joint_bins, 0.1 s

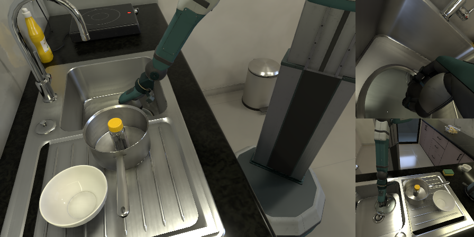R joints 64 105 45 -7 3, 360 -574 758, 3 1 -100, 40 -92 1, 21, tips 16 28 123, 21 64 124, 3 65 124. Torso joints 890. Camera 849 -32 1425, -59 -39 -70, -52 85 -4

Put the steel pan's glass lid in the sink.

128 133 121 131 128 17 128 128 128 128 128 128 128 128 128 128
